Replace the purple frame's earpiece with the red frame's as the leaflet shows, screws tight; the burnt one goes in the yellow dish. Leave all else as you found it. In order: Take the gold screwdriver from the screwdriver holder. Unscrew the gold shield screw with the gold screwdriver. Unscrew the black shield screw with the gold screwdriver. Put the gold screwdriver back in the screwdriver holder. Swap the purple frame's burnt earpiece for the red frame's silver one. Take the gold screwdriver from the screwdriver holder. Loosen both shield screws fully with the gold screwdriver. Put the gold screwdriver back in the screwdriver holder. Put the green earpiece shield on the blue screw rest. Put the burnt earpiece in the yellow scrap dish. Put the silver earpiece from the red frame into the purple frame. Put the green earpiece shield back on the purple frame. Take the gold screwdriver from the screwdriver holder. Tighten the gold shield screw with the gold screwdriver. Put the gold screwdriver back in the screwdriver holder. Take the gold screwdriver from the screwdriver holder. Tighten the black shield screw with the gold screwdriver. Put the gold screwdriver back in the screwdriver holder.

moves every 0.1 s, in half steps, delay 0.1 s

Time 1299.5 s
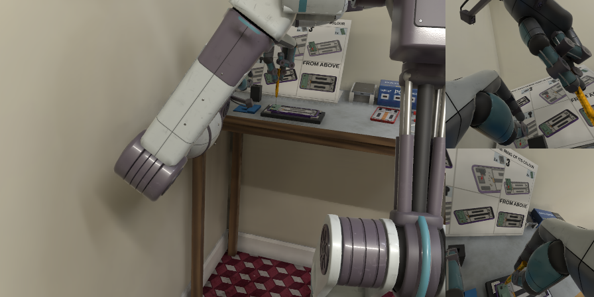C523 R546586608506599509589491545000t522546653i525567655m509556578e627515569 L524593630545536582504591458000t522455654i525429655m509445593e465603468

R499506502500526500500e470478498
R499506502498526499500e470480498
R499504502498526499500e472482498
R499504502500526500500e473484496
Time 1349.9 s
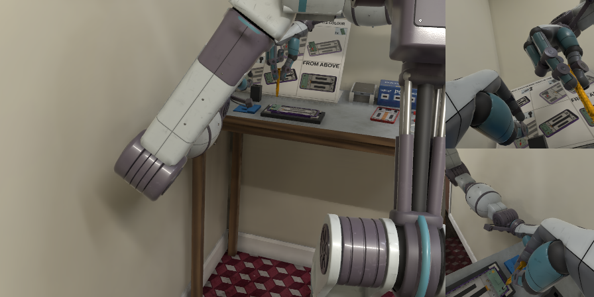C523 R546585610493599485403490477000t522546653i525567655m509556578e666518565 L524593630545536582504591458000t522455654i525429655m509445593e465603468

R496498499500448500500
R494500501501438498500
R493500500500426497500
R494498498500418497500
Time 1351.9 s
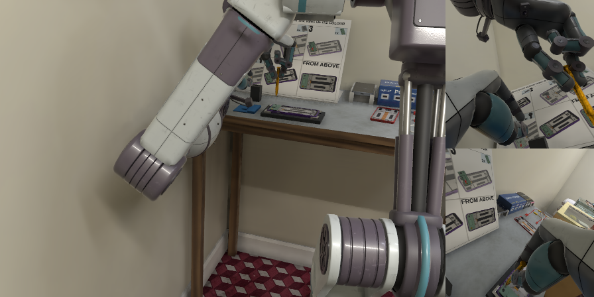C523 R545584608509599512599490507000t522546653i525567655m509556578e614504567 L524593630545536582504591458000t522455654i525429655m509445593e465603468

R504498501502412501500e600550507
R506500499502412501500e608558502
R504500501503412502500e610534499
R504502501503412502500
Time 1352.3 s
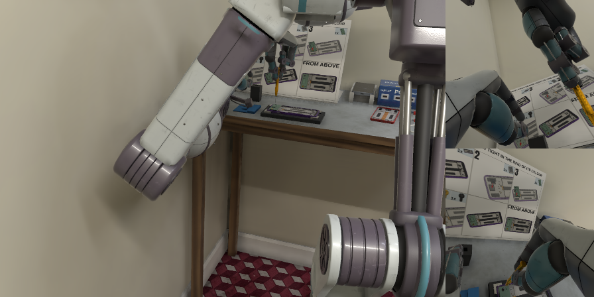C523 R546585608499599514575491566000t522546653i525567655m509556578e634514569 L524594630545536582504591458000t522455654i525429655m509445593e465603468

R503498502500412503500
R504498501500412503500
R504498501499412504500
R505500503499412504500
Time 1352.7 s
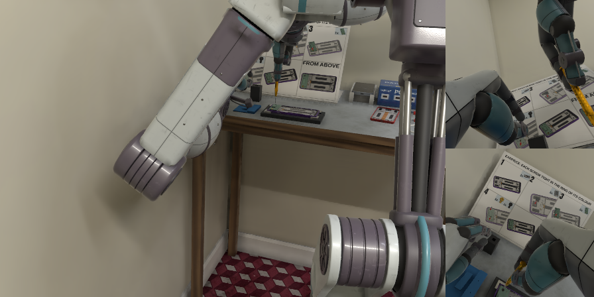C523 R546585608491599512520490597000t522546653i525567655m509556578e655509568 L524593630545536582504591458000t522455654i525429655m509445593e465603468

R504498505499412504500
R505498503499412504500
R503498502499418504500
R502498504497428505500e534452487
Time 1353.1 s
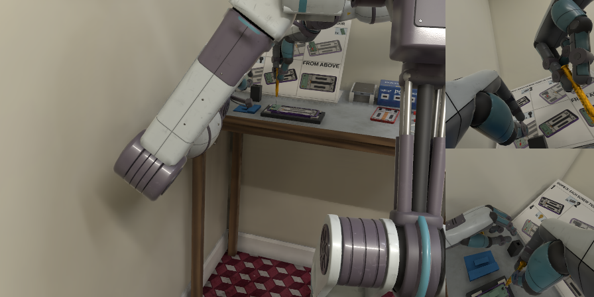C523 R546585609486599503451491587000t522546653i525567655m509556578e676501563 L524593630545536582504591458000t522455654i525429655m509445593e465603468

R499498504497440505500
R499496504499450504500
R499498502499462504500
R499496502498474503500
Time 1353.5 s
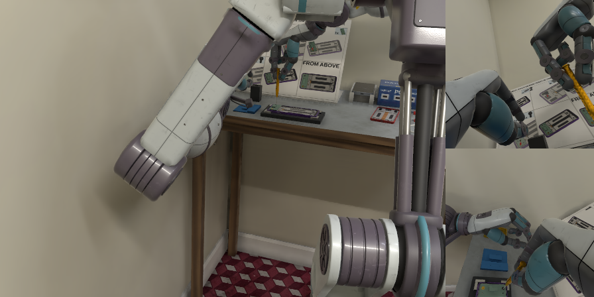C523 R546585609485599497424491565000t522546653i525567655m509556578e677493562 L524594630545536582504591458000t522455654i525429655m509445593e465603468

R499500502e490478500
R500500503499500502500
R500504500500506500500
R501504498500508500500
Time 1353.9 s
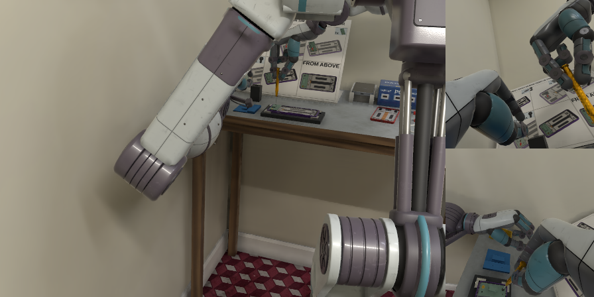C523 R546585609485599495420491560000t522546653i525567655m509556578e675488562 L524593630545536582504591458000t522455654i525429655m509445593e465603468

hold
R502500501
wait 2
R500500503
hold
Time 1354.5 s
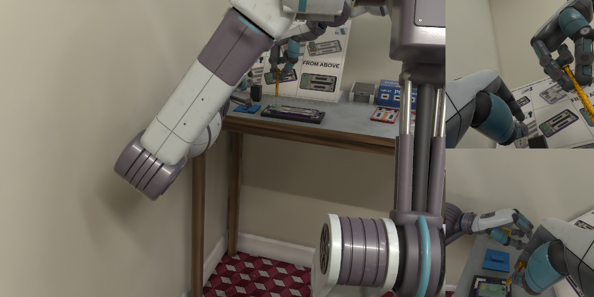C523 R546585609484599496422490562000t522546653i525567655m509556578e675489562 L524593630545536582504591458000t522455654i525429655m509445593e465603468

R500500503
hold
hold
hold
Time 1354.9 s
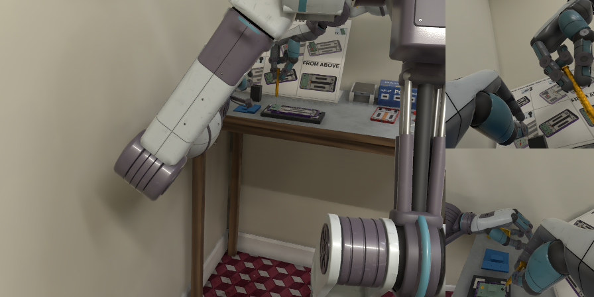C523 R546585610484599496422490562000t522546653i525567655m509556578e675489562 L524593630545536582504591458000t522455654i525429655m509445593e465603468

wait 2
R500502500
hold
R499504502
R497504500
R498504499
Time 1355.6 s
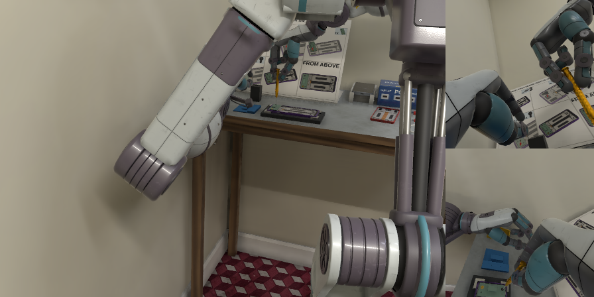C523 R546586610484599496422490562000t522546653i525567655m509556578e675489562 L524593630545536582504591458000t522455654i525429655m509445593e465603468

R501506498
hold
R500506500t502518494
hold
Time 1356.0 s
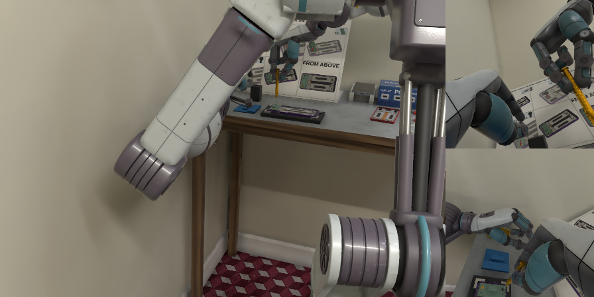C523 R546586610484599496422490562000t522547652i525567655m509556578e675490562 L524593630545536582504591458000t522455654i525429655m509445593e465603468

hold
hold
R501506498500506500500
R501506496500510500500
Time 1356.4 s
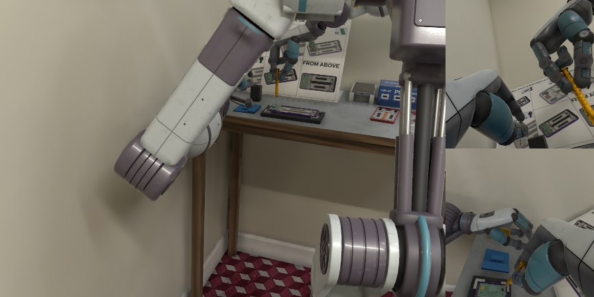C523 R546586610484599496422490562000t522547653i525567655m509556578e675490563 L524593630545536582504591458000t522455654i525429655m509445593e465603468

R501506496502514501500
R500506497503518500500
R500506497503522500500
R500506497502524501500e506532502
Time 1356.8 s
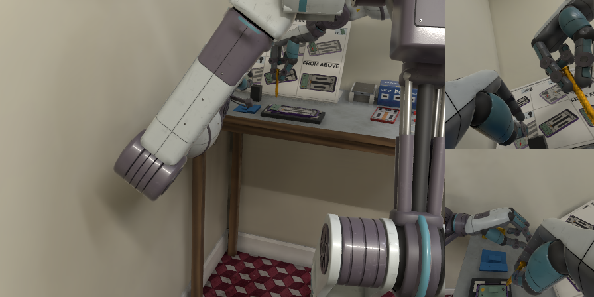C523 R546586609484599499430489571000t522546653i525567655m509556578e677494562 L524593630545536582504591458000t522455654i525429655m509445593e465603468

R500506497502526501500
R501506498503526500500
R501504498501524498500
R500506500500524500500
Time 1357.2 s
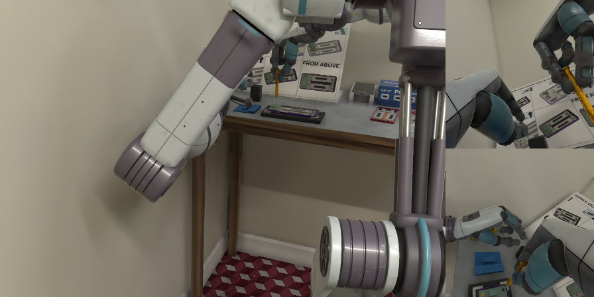C523 R546586609483599503445488582000t522547653i525567655m509556578e678500562 L524593630545536582504591458000t522455654i525429655m509445593e465604468

R498506499500526500500
R498506496501526498500
R498506496501526498500
R498506499500526500500
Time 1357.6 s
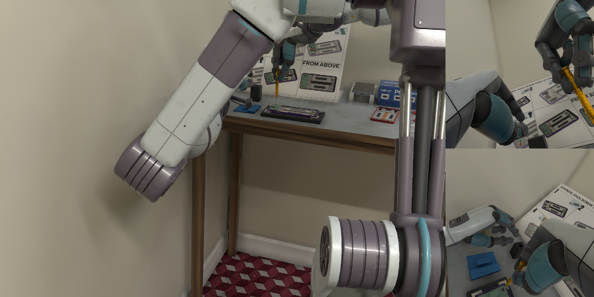C523 R546586609484599506461488591000t522547653i525567655m509556578e677504563 L524593630545536582504591458000t522455654i525429655m509445593e465604468

R498506499500524500500
R498506499501524498500
R498506499501526498500
R498506499500526497500
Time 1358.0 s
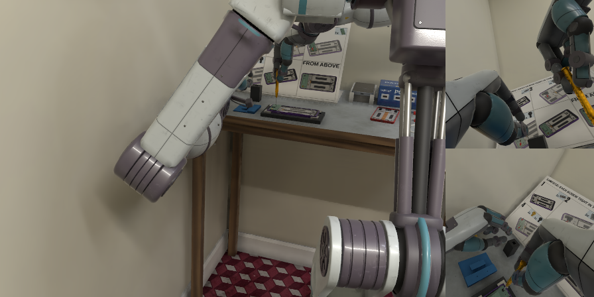C523 R546586609485598509478488597000t522547653i525567655m509556578e673507564 L524593630545536582504591458000t522455654i525429655m509445593e465604468

R500506497500526497500
R500506497500524500500
R497506498500524500500
R498506499501526498500
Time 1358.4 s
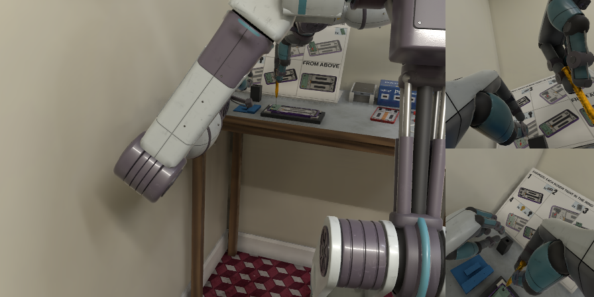C523 R546586608487599511496488599000t522547653i525567655m509556578e668509566 L524593630545536582504591458000t522455654i525429655m509445593e465604468

R498506499501526498500
R498504499500526497500
R498506499498526499500
R498506499500524500500
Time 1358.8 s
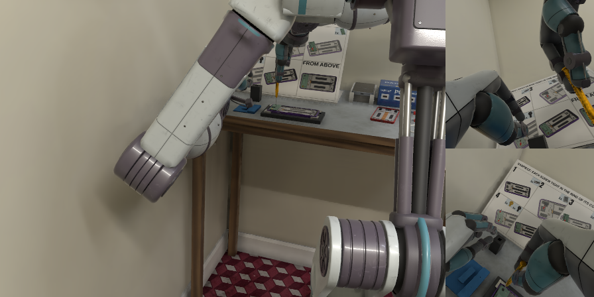C523 R546586608490599513515489598000t522546653i525567655m509556578e662511567 L524593630545536582504591458000t522455654i525429655m509445593e465604468

R498506499501524498500
R498506499500526497500
R497506500500526497500
R497504500500526500500
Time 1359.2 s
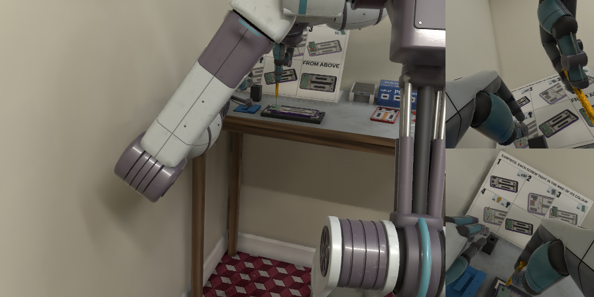C523 R546586608492599515533489594000t522547653i525567655m509556578e655513568 L524593630545536582504591458000t522455654i525429655m509445593e465604468

R498504499500526500500
R500506500500526497500
R498506499500524497500
R497506498500524500500e466500500
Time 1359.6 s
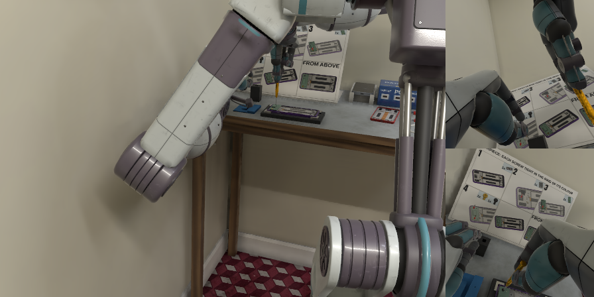C523 R546586608495599516550489586000t522547653i525567655m509556578e649515569 L524593630545536582504591458000t522455654i525429655m509445593e465604468

R497506498500526500500e467512499
R497506500500526497500
R498506499498524499500
R497506500500524500500
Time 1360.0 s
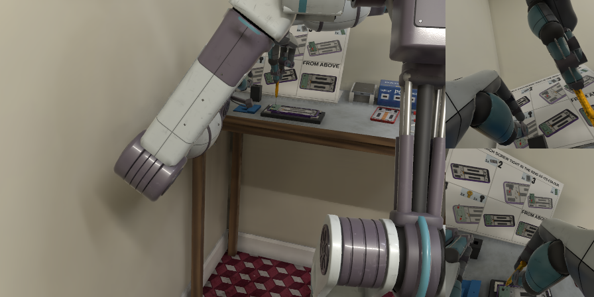C523 R546586608498599516565489575000t521546653i525567655m509556578e642518569 L524594630545536582504591458000t522455654i525429655m509445593e465603468

R500506500501526498500
R498506499500526497500
R497506500498522499500
R497506500500520500500
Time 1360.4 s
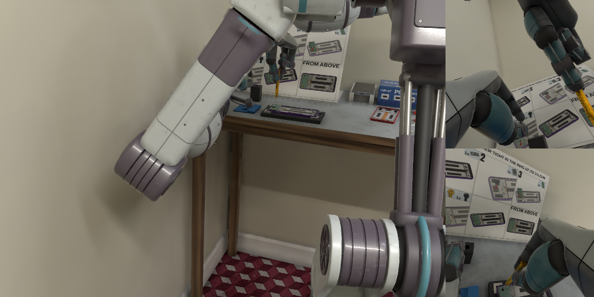C523 R546586608502599516578489562000t521546653i525567655m509556578e636520568 L524593630545536582504591458000t522455654i525429655m509445593e465603468

R500506500500516500500e480498501
R501506498500512500500
Re490490500
R500506500498502499500
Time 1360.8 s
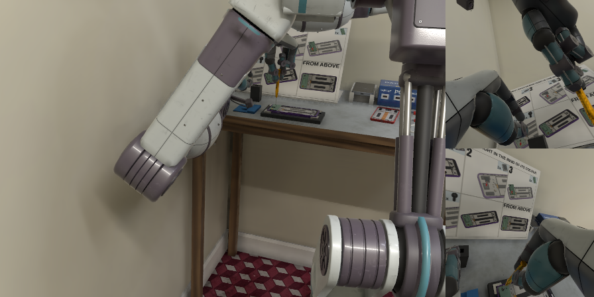C523 R546586608503599516584489553000t521546653i525567655m509556578e632520568 L524593630545536582504591458000t522455654i525429655m509445593e465603468

R499506502
hold
hold
R499506502500504500500e493496500
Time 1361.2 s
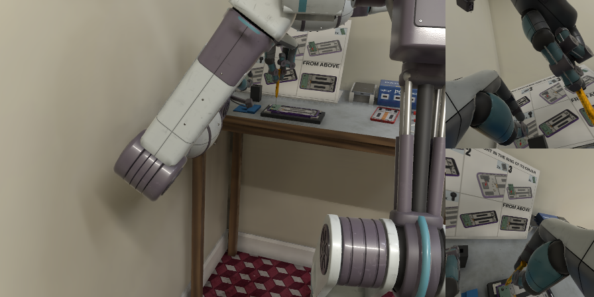C523 R546586608503599516584489553000t521546653i525567655m509556578e632520568 L524593630545536582504591458000t522455654i525429655m509445593e465603468

R499506502500508500500e487488501
R499506502498514499500e479480502
R497506500498518499500e474476502
R497504500498520499500t504518494e470474501
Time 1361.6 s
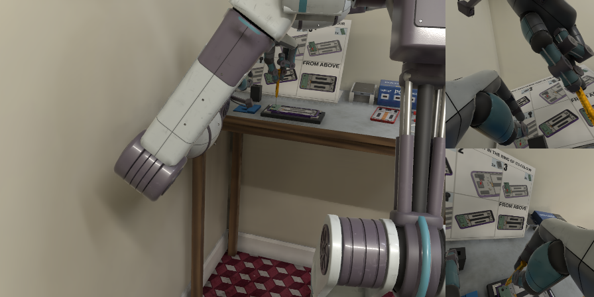C523 R546586608505599515589488545000t521547653i525567655m509556578e628515569 L524594630545536582504591458000t522455654i525429655m509445593e465603468

R496506502498524499500e467474499
R499506502500524500500e467474499
R499506502500524500500e468476497
R500506500498524499500e469482495
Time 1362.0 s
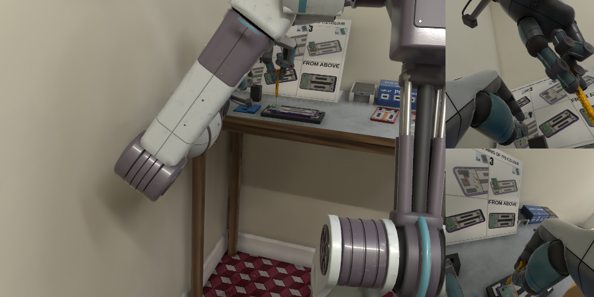C523 R546586608507599515594488531000t522546653i525567655m509556578e623511569 L524593630545536582504591458000t522455654i525429655m509445593e465603468

R499506502498524499500e469484495
R497506500498524499500e471486497
R499506502498526499500e472488498
R499506502500526500500e473488496
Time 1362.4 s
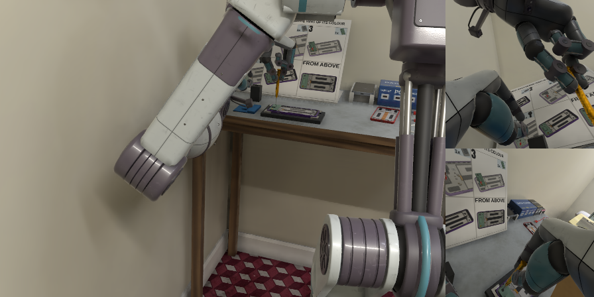C523 R546586608510599512598488513000t522546653i525567655m509556578e617507568 L524594630545536582504591458000t522455654i525429655m509445593e465603468

R499506502500524500500e475490494
R499506502499524502500e475490494
R499506502497524500500e476494496
R499506502498524499500e476496496
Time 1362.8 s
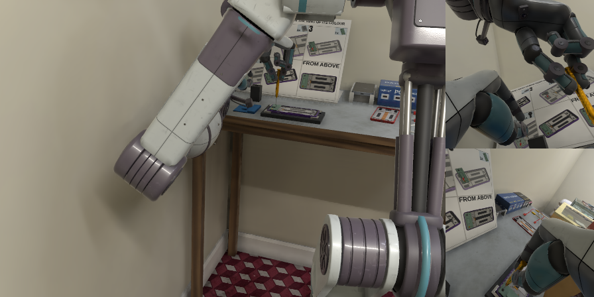C523 R546586608512599510599488495000t522546653i525567655m509556578e612504567 L524593630545536582504591458000t522455654i525429655m509445593e465603468

R499506502500524500500e477496494
R499504502500524500500e477496494
R499506502500524500500e477498494
R500506500498522499500e481500496
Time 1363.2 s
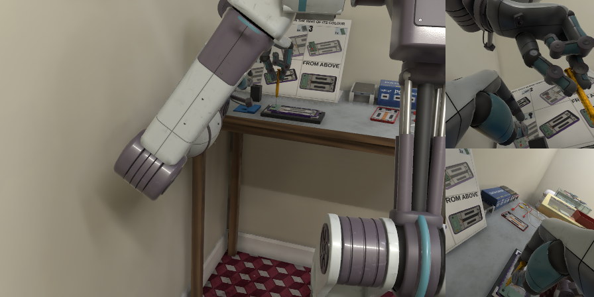C523 R546586608514599508597488477000t522546653i525567655m509556578e607502566 L524593630545536582504591458000t522455654i525429655m509445593e465603468

R497504500499520502500
R499506502499516502500e490502498
R500504500500512500500
hold
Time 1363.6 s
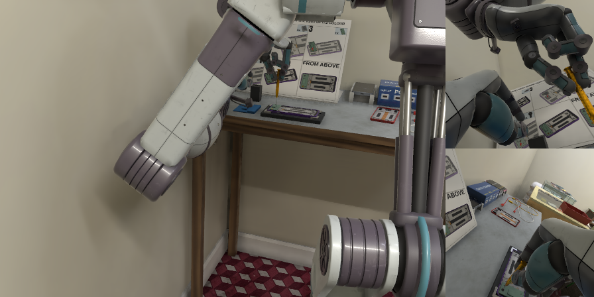C523 R545586608515599506593488464000t522546653i525567655m509556578e604502565 L524593630545536582504591458000t522455654i525429655m509445593e465603468

hold
hold
hold
hold
R500500500
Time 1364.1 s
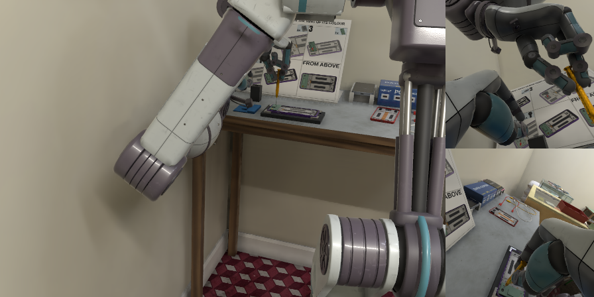C523 R545586608515599506592488463000t522546653i525567655m509556578e604502565 L524593630545536582504591458000t522455654i525429655m509445593e465603468

R500496500
R500496500
hold
hold
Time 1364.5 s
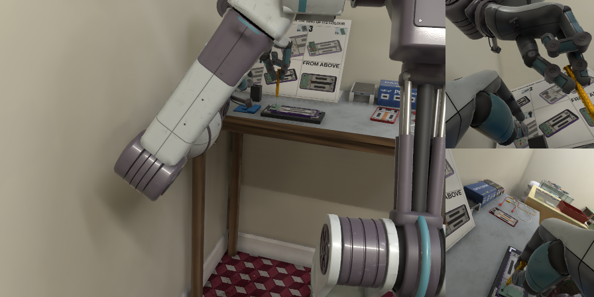C523 R545585608515599506592488463000t522546653i525567655m509556578e604502565 L524593630545536582504591458000t522455654i525429655m509445593e465603468

R500502500
Re496496499
hold
hold
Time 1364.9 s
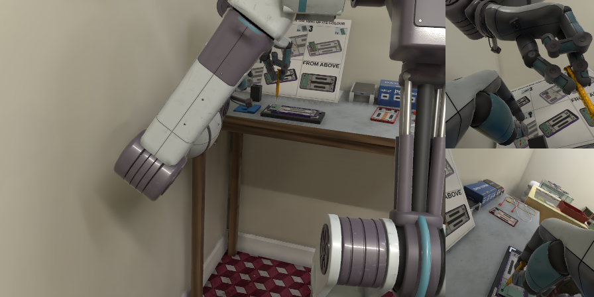C523 R545585608515599506592488463000t522546653i525567655m509556578e604501565 L524593630545536582504591458000t522455654i525429655m509445593e465603468

hold
R498498499
R497498500
R496496502
hold
